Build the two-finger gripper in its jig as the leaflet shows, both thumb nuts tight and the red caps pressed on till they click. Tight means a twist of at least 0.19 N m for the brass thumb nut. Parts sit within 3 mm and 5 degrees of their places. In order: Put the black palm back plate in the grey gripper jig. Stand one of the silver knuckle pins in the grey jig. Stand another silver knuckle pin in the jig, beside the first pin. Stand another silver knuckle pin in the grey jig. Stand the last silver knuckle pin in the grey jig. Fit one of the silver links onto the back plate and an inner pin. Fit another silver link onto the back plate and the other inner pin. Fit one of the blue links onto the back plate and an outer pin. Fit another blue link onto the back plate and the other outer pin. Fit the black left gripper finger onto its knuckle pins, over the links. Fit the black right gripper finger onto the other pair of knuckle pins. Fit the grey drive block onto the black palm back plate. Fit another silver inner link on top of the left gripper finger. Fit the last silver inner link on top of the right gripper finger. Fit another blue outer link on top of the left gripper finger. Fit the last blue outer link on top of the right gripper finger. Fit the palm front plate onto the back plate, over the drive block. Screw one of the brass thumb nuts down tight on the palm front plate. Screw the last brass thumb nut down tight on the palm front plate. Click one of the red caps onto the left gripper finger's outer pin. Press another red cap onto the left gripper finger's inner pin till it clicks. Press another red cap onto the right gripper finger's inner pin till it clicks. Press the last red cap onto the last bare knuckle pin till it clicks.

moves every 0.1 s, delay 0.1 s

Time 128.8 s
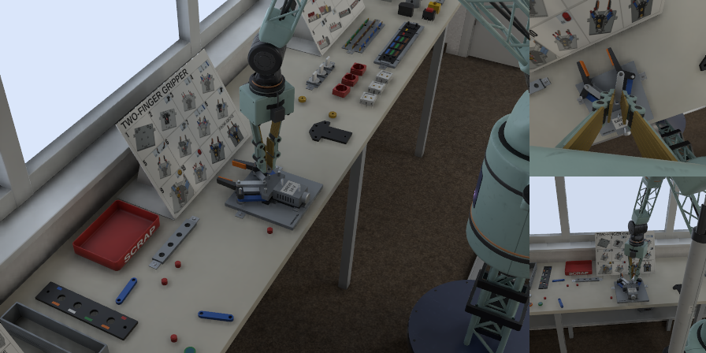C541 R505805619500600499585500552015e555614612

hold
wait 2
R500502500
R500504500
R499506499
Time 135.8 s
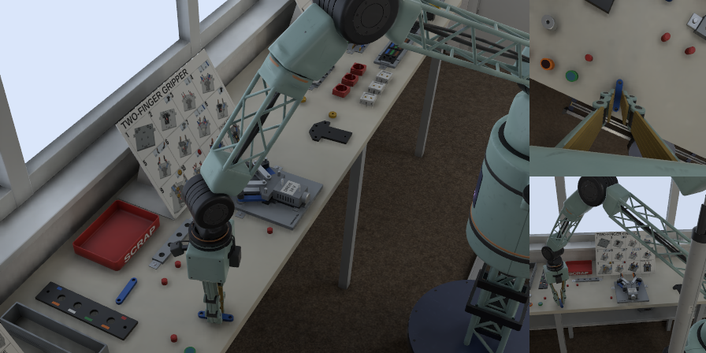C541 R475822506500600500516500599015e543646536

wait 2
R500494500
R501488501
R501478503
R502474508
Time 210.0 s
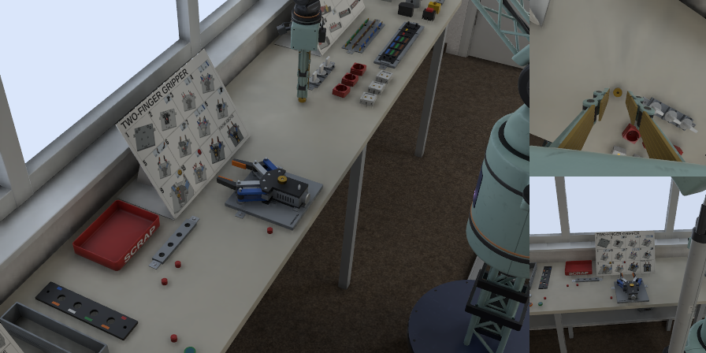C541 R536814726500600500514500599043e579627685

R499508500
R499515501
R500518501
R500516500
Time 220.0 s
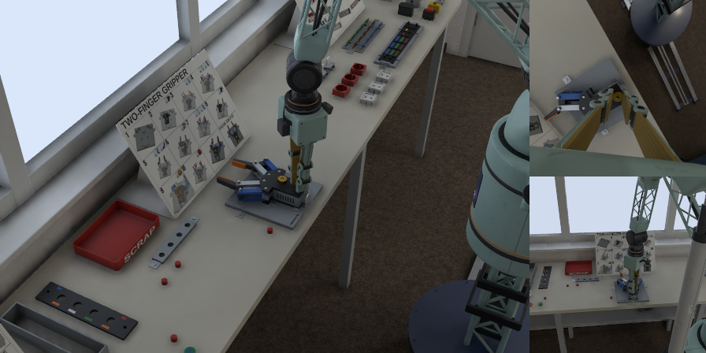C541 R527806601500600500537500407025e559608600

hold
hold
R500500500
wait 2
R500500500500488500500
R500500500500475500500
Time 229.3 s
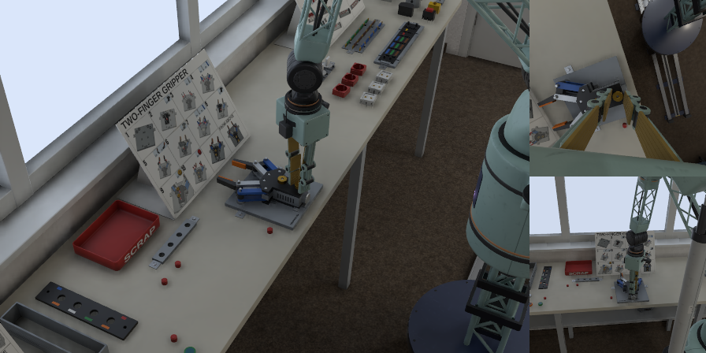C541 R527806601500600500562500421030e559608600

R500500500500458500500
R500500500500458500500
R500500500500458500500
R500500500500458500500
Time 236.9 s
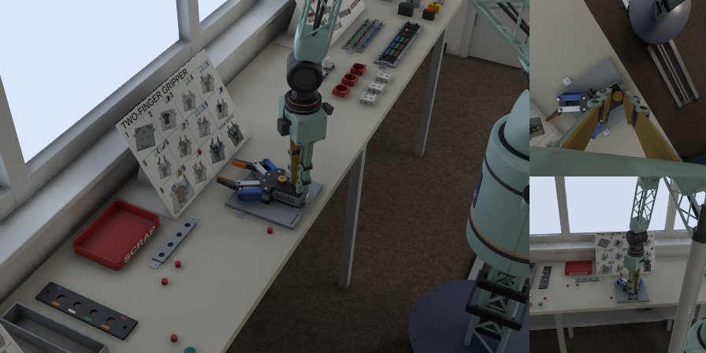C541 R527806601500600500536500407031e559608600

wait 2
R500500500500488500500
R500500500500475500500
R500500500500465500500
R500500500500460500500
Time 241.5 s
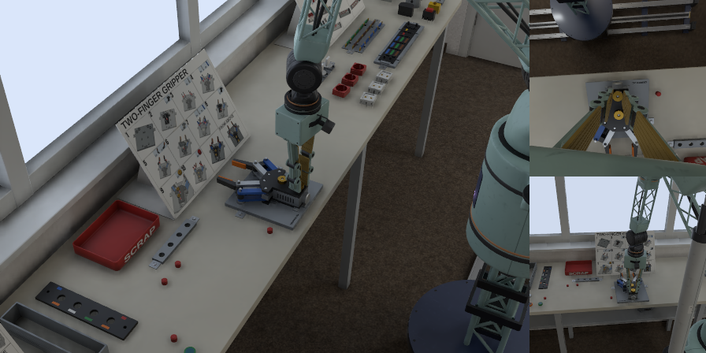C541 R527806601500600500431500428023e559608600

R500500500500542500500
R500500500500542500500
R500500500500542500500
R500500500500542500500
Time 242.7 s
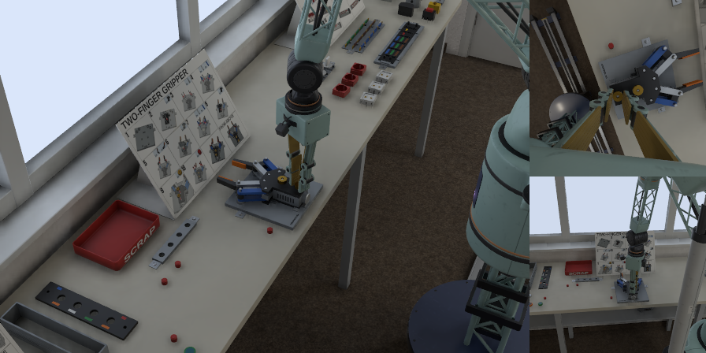C541 R527806601500600500447500585023e559608600

R499500500500542500500
R499500500500542500500
R499500500500541500500
R499500500500542500500
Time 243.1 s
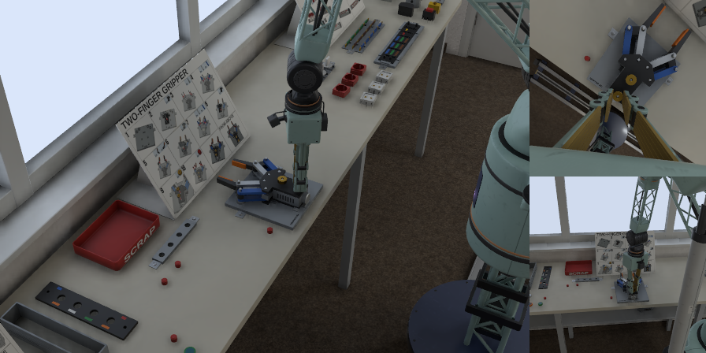C541 R527806601500600500505500600023e559608600

R499500500500542500500
R499500500500542500500
R499500500500542500500
R499500501500542500500
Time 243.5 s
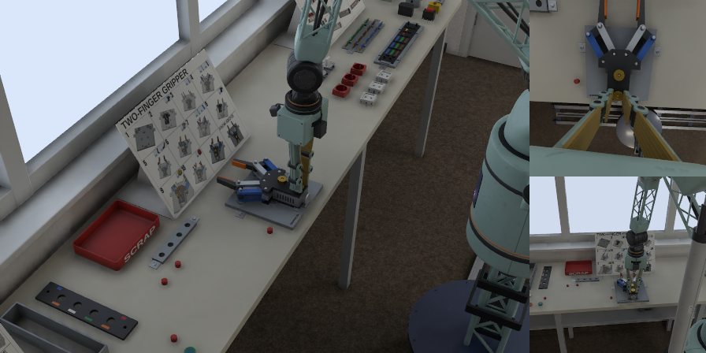C541 R527806601500600500561500579023e559608600

R500500501500542500500
R500500501500542500500
R499500500500542500500
R499500500500542500500
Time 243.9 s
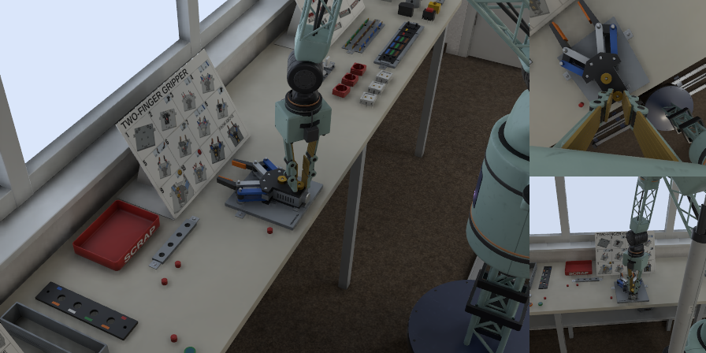C541 R527806601500600500595500530023e559608600

R499500500500542500500
R500500500500542500500
R500500500500542500500
R500500500500542500500
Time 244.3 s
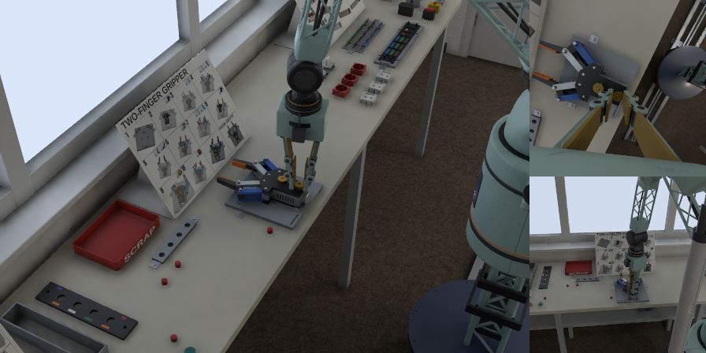C541 R527806601500600500595500470023e559608600

R500500500500542500500
R500500500500541500500
R500500500500537500500
R500500500500531500510
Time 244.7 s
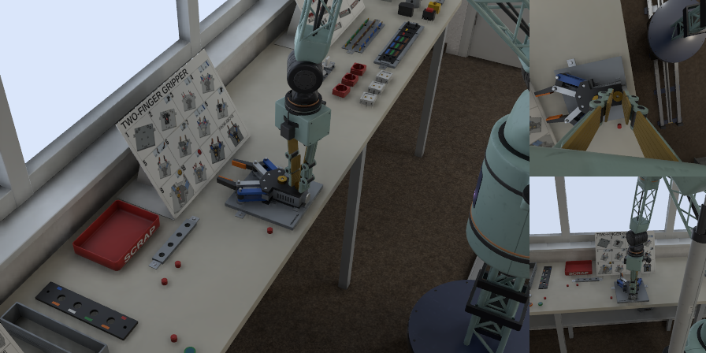C541 R527806601500600500562500421023e559608600

R500500500500518500507
R500500500500507500500
hold
hold
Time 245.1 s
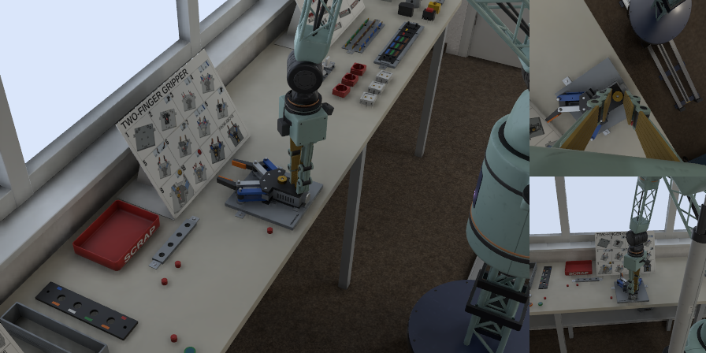C541 R527806601500600500536500407031e559608600

hold
hold
R500500500500488500500
R500500500500475500500
R500500500500465500500
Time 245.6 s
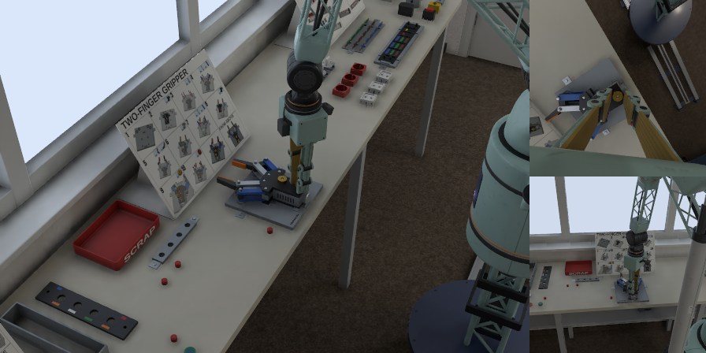C541 R527806601500600500541500409031e559608600

R500499500500460500500
R500499500500458500500
R500500500500458500500
R500501500500458500500
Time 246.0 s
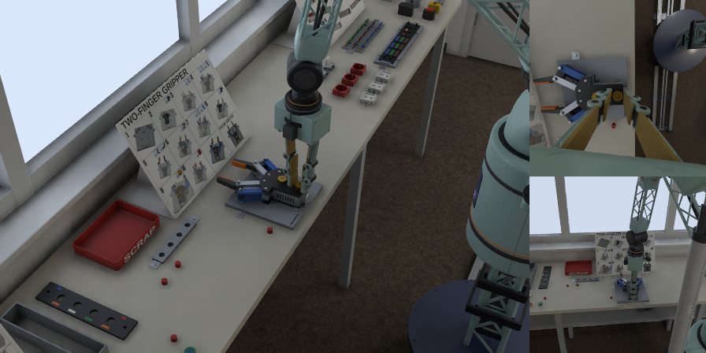C541 R527806601500600500582500443031e559608600

R500500500500458500500
R500500500500458500500
R500500500500458500500
R500500500500458500500
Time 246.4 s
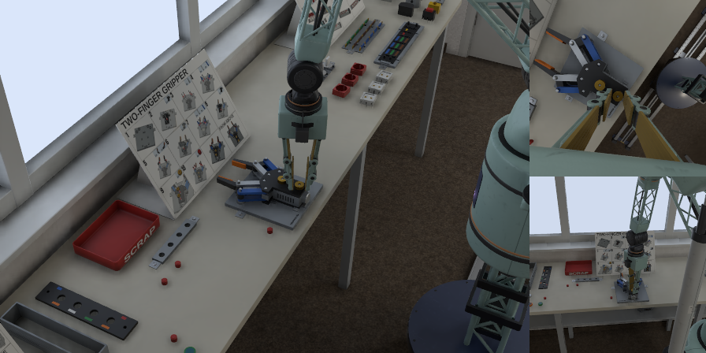C541 R527806601500600500600500501031e559608600

R500500500500459500500
R500500500500458500500
R500500500500458500500
R500500500500458500500
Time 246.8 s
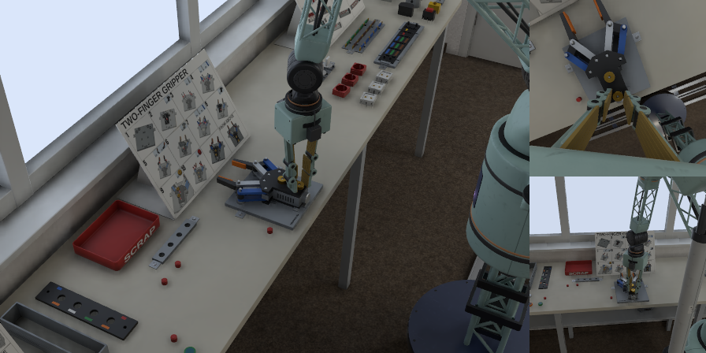C541 R527806601500600500582500557031e559608600

R500500500501458500500
R500500500501458500500
R500500500500458500500
R500500500500458500500
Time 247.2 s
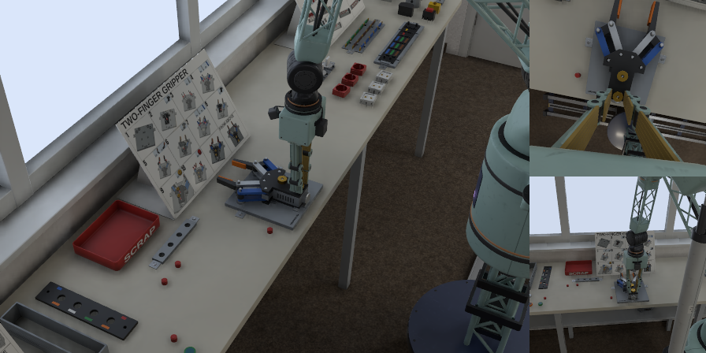C541 R527806601500600500534500594031e559608600

R500500500500459500500
R500500500500459500500
R500500501500458500500
R500500500500458500500
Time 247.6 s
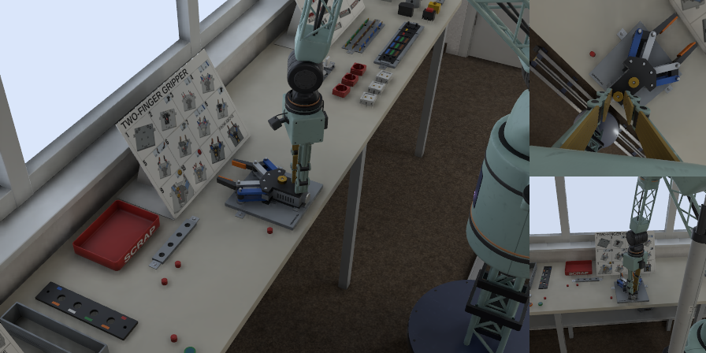C541 R527806601500600500475500597031e559608600

R500500499500458500500
R500500500500458500500
R500500500500458500500
R500499500500458500500
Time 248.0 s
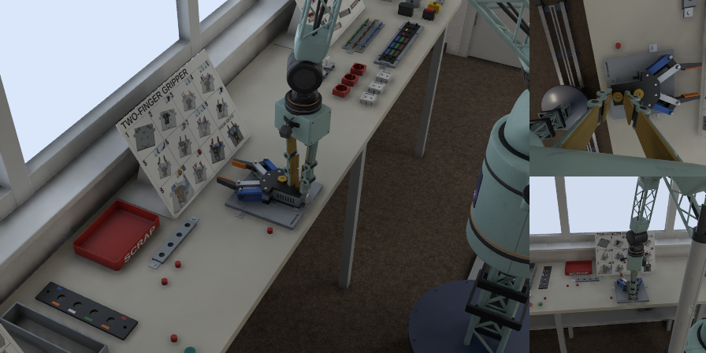C541 R527806601500600500424500565031e559608600

R500500500500458500500
R500501500500458500500
R500500500500458500500
R500500500500458500500
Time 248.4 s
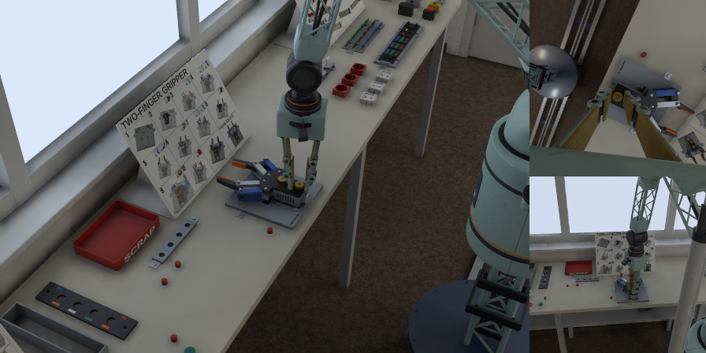C541 R527806601500600500400500510031e559608600

R500500500500458500500
R500500500500458500500
R500500500500459500500
R500500500500459500500
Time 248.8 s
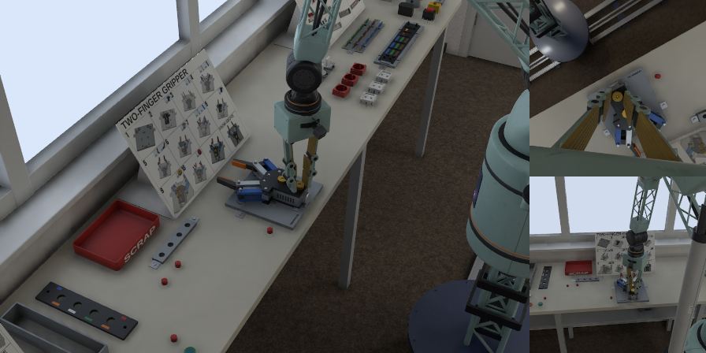C541 R527806601500600500413500451031e559608600

R500500500500463500500
R500500500500469501482
R500500500500482501500
R500500500500495500500
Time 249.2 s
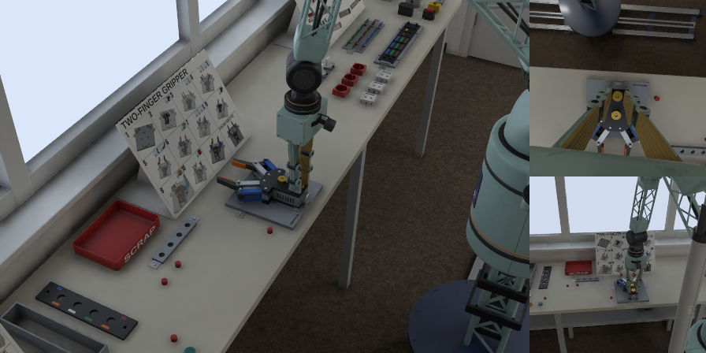C541 R527806601500600500450500413029e559608600

R500500500500512500500
R500500500500525500500
R500500500500535500500
R500500500500540500500
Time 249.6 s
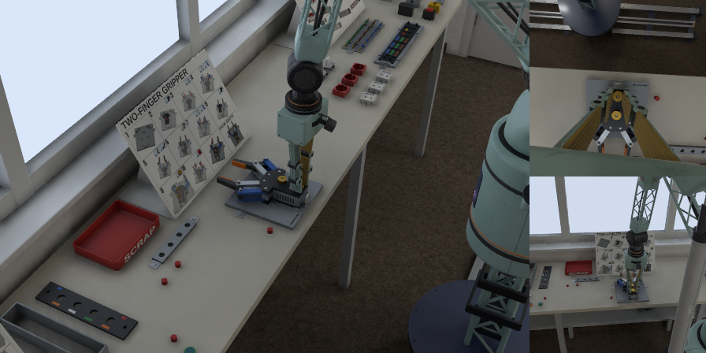C541 R527806601500600500441500419023e559608600

R500500500500542500500
R500500500500542500500
R500500500500541500500
R500500500500542500500
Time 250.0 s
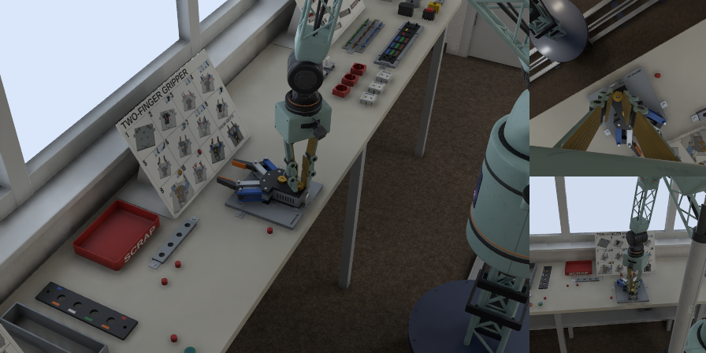C541 R527806601500600500406500466023e559608600

R500500500500542500500
R500500500500542500500
R500500500499542500500
R500500500499542500500
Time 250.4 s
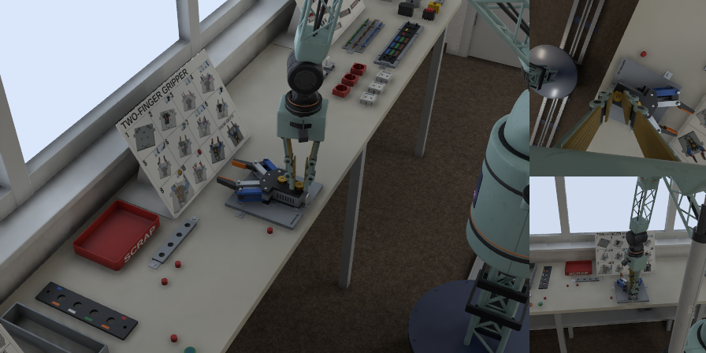C541 R527806601500600500403500525023e559608599

R500500500500542500500
R500500500501542500500
R500500500500542500500
R500499500500542500500
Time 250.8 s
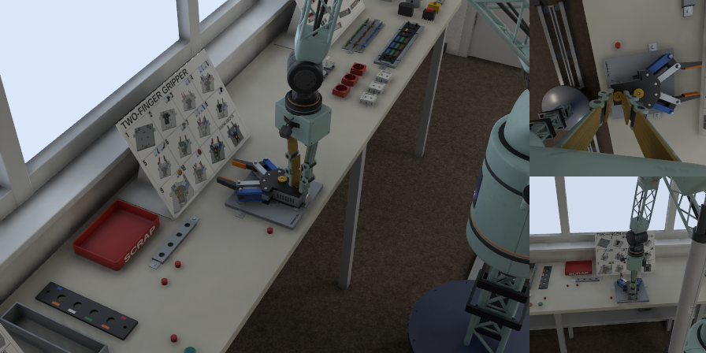C541 R527806601500600500435500576023e559608600

R499499500500542500500
R499499500500542500500
R500499500500541500500
R500499500500541501500
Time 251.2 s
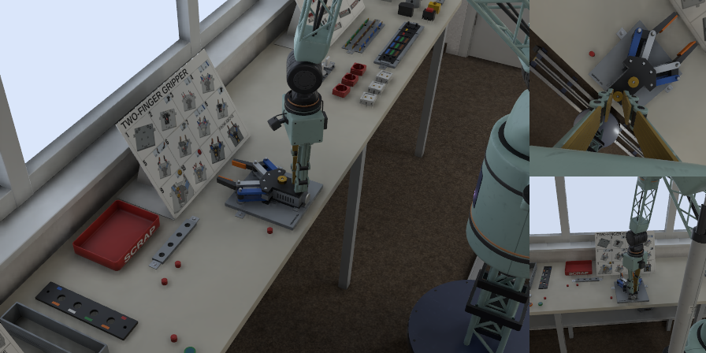C541 R527806601500600500490500600023e559608600

R500499500500542500500
R500499500500542500500
R499499500500542500500
R500499500500542501500
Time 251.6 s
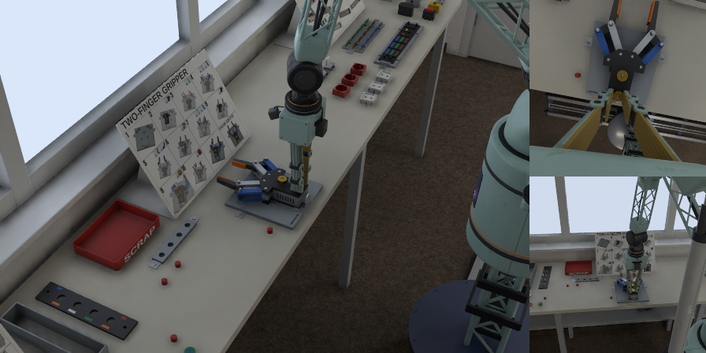C541 R527806601500600500548500588023e559608600

R500499500500542501500
R500499500499542500500
R500499500499543500500
R500499501500543500500
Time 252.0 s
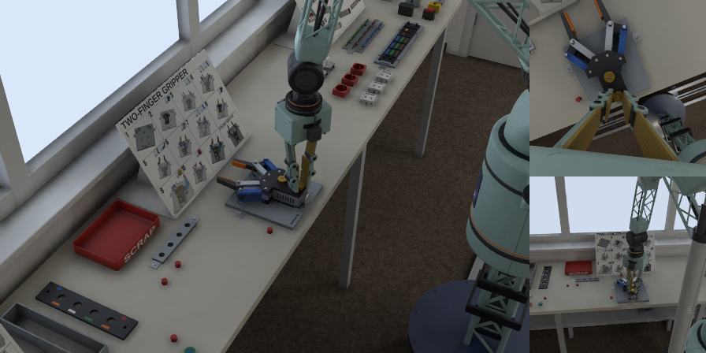C541 R527806601500600500590500545023e559608600

R500499500500542500500
R500499500500542500500
R500499500500543500500
R500500500500543500500
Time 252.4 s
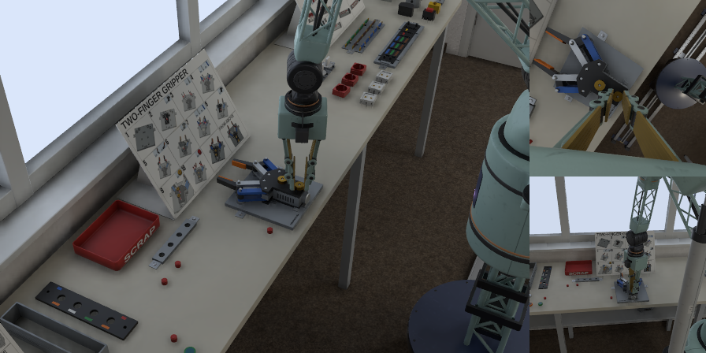C541 R527806601500600500599500486024e559608600

R500500500500543500500
R500500500500543500500
R500500500500542500500
R500500500500538500500
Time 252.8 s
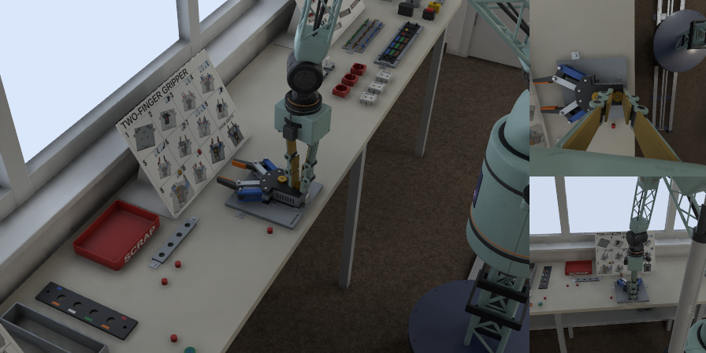C541 R527806601500600500573500432024e559608600

R500500500500532501510
R500500500500520501507
R500499500500508500500
hold
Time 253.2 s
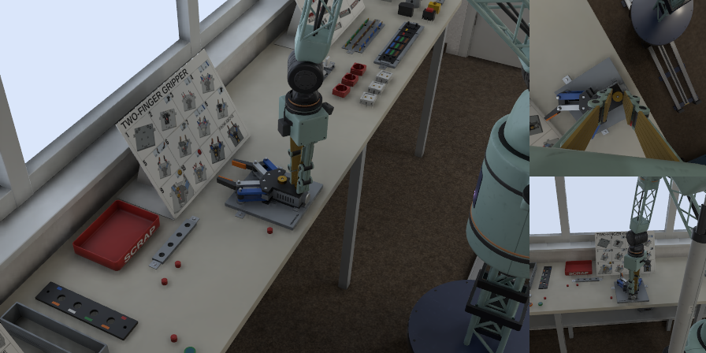C541 R527806601500600500537500407034e559608600

R499500500
hold
hold
hold
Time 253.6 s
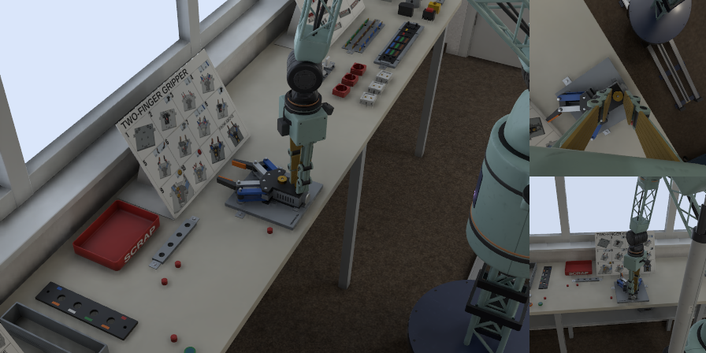C541 R527806601500600500536500407031e559608600

hold
R501495500
R500489500
R499482498500498500500
R495482494500496500500
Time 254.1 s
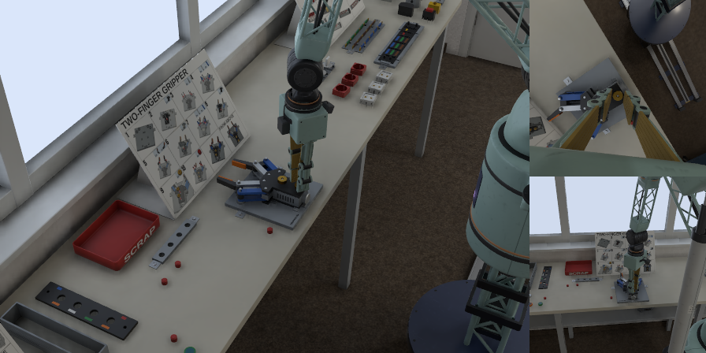C541 R527804601500600500536500407031e561606600

R489492485500489500500
R482508476500481499503
R474522465500473499500
R469527458500468500500
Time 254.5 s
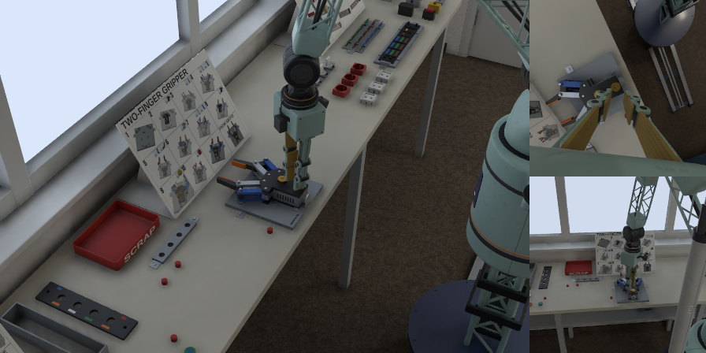C541 R523801596500600500550500413031e562605595

R469526458500468501500
R472524463499472501500
R480517473499480501500
R488510483498487502500
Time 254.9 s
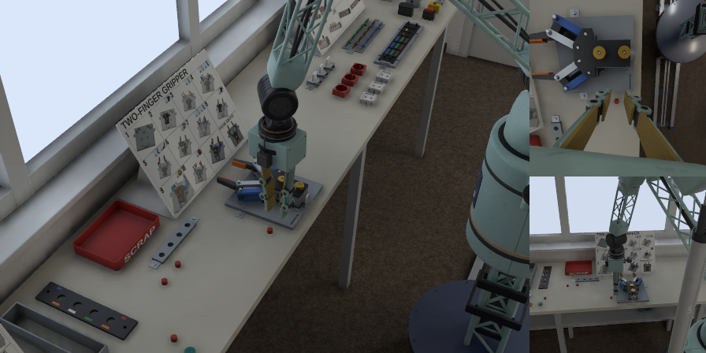C541 R510811580502600501581499442034e552617583

R495504492498494502500
R498502498
R499501500499500501500
R500500500
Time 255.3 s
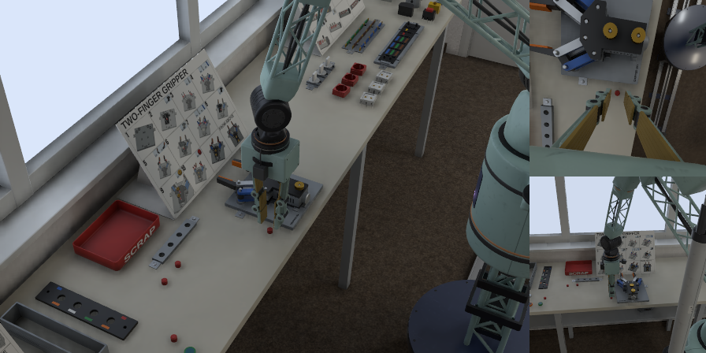C541 R507814575501600501588500452034e549620580

hold
hold
hold
R500503500
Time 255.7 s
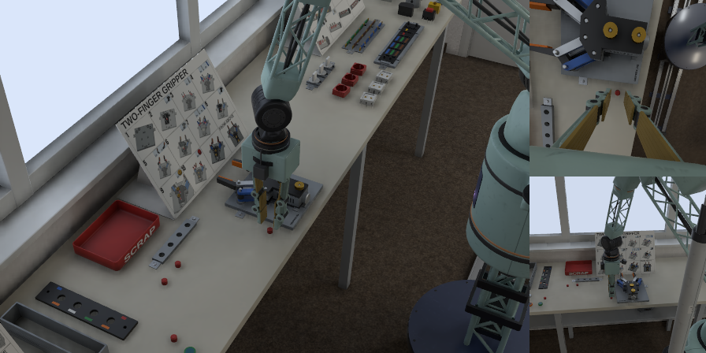C541 R507814575500600500588500452034e549619580

R500508500
R500515500
R500519500
R500517500
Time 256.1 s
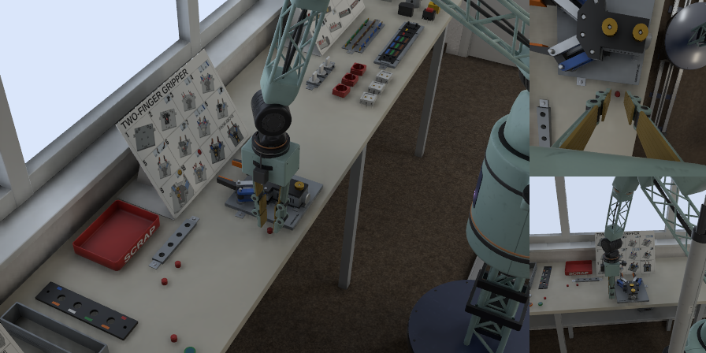C541 R507818575500600500588500452034e547622580

R500511500
hold
R500501500
hold
R500500500500500500466
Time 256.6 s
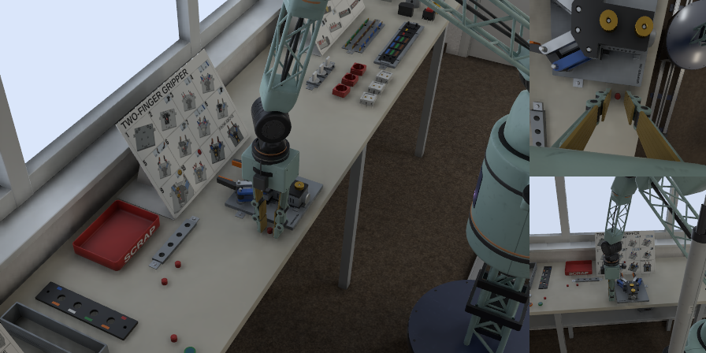C541 R507822575500600500588500452034e544626580

hold
hold
hold
hold
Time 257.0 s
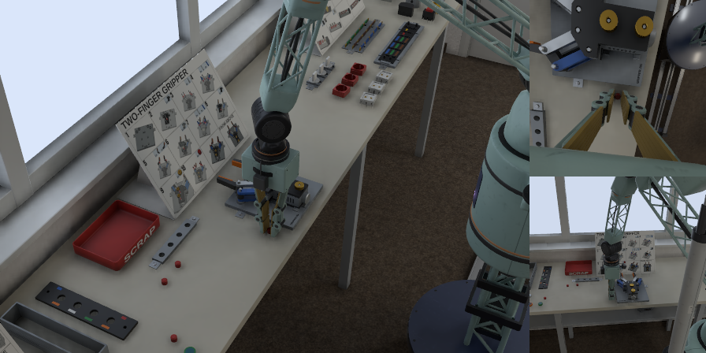C541 R507822575500600500588500452014e544626580

hold
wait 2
R500497500
R500494500
R499490501
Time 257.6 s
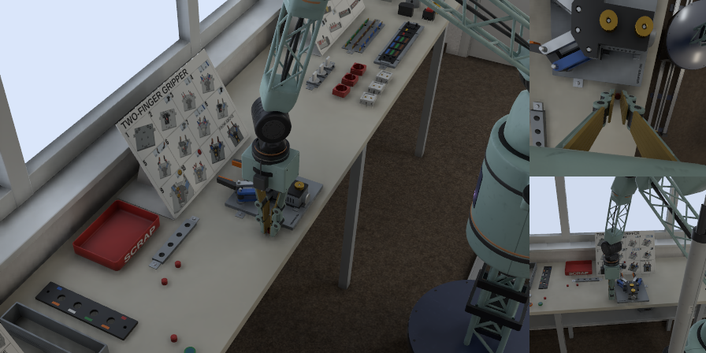C541 R507822575500600500588500452013e545625580

R497488503
R492485511
R485484521
R475479533
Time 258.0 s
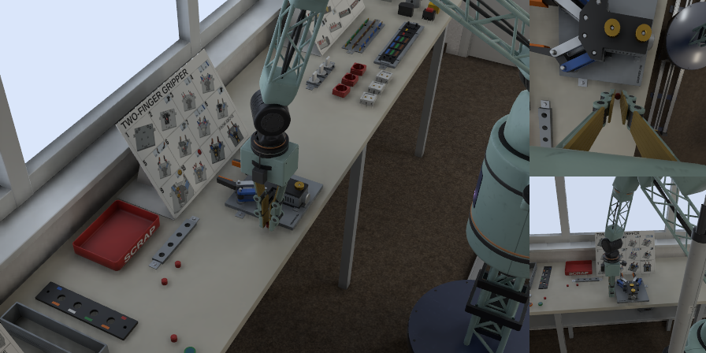C541 R506817577500600500588500452013e547622581

R468474541
R468474543500499500500
R471480539
R478490529
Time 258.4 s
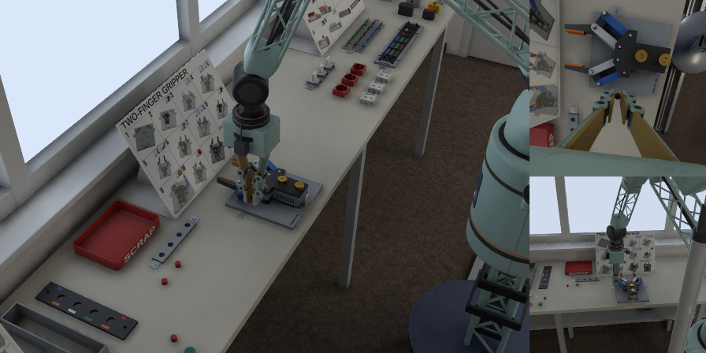C541 R494807593501600499588499453013e549618594

R485498519
R493502509
R498502503
hold
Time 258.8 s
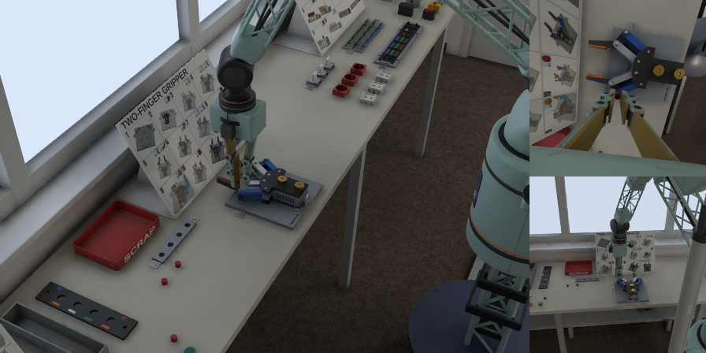C541 R488805601501600499588499453013e549620600

hold
hold
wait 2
R500502500
R500504500
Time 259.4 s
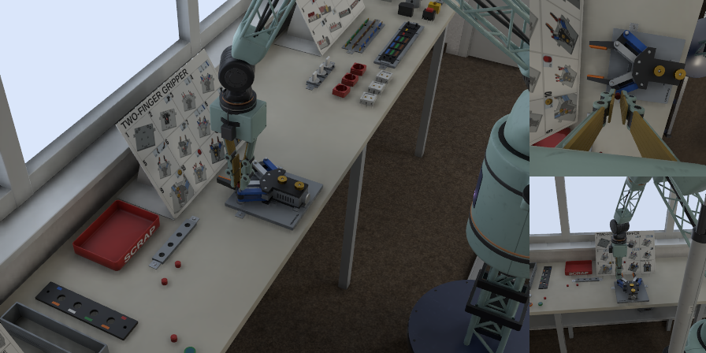C541 R488805601500600500588500453013e549619599

R499506500
R499506500
R500506500
R500507500
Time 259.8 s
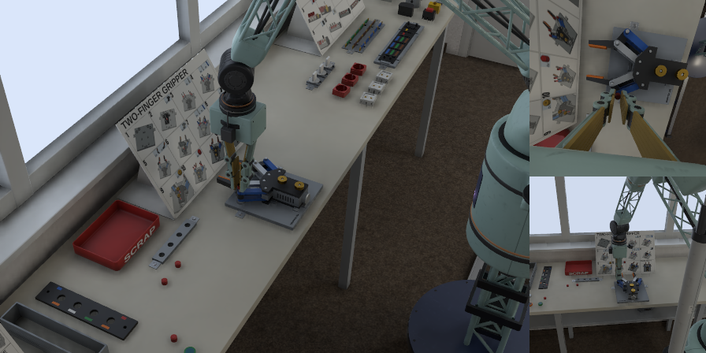C541 R487807601500600500588500453013e547621599

R500509500
R500509500
R501507500
hold
